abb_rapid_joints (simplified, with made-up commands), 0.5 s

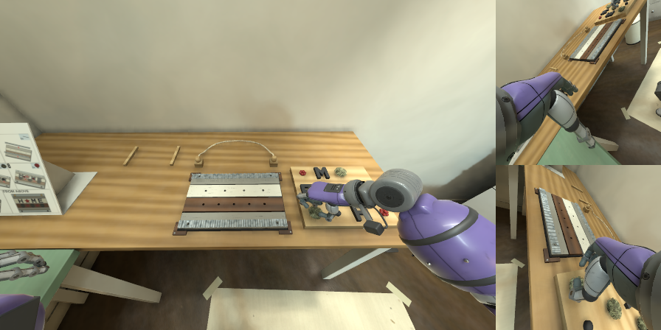R joints 28 50 -13 124 62 -69 -17, 403 -197 39, 0 0 -100, 64 77 0, 17, tips 17 24 106, 17 69 108, 6 44 75, -10 40 66. L joints -32 33 72 122 96 -83 -52, 190 458 108, 0 0 -100, -86 50 0, 96, tips 15 12 123, 21 -106 124, 4 -106 125, -13 -107 122. Torso joints 441. Base. Head 0 47. Camera 162 0 500, 69 0 -73, 0 -100 0
T_ROB_R: MoveAbsJ [28.0,50.1,-13.1,123.7,61.9,-69.3,-16.5], v10, fine, tool0;
T_ROB_R: g_MoveTo 16.9;
T_ROB_R: Set_thumb [16.7,24.4,106.1];
T_ROB_R: Set_index [17.2,69.0,107.9];
T_ROB_R: Set_middle [6.2,43.7,74.5];
T_ROB_R: Set_ring [-9.8,40.2,66.2];
T_ROB_L: MoveAbsJ [-31.5,33.2,71.7,121.8,96.2,-82.7,-51.6], v10, fine, tool0;
T_ROB_L: g_MoveTo 96.0;
T_ROB_L: Set_thumb [15.0,12.0,123.1];
T_ROB_L: Set_index [21.1,-105.7,124.2];
T_ROB_L: Set_middle [4.0,-106.2,125.3];
T_ROB_L: Set_ring [-12.5,-106.9,121.5];
Set_torso [440.8];
Set_base [0.0,0.0,0.0];
Set_head [0.0,46.8];

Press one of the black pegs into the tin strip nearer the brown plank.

T_ROB_R: MoveAbsJ [28.1,50.0,-13.2,123.8,61.7,-69.4,-16.4], v150, fine, tool0;
T_ROB_R: g_MoveTo 16.7;
T_ROB_R: Set_thumb [16.8,24.2,106.1];
T_ROB_R: Set_index [17.2,69.2,108.0];
T_ROB_R: Set_middle [6.2,43.3,74.3];
T_ROB_R: Set_ring [-9.9,40.6,65.9];
T_ROB_L: MoveAbsJ [-31.5,33.2,71.8,121.7,96.2,-82.8,-51.8], v150, fine, tool0;
Set_base [8.5,-62.5,-0.1];
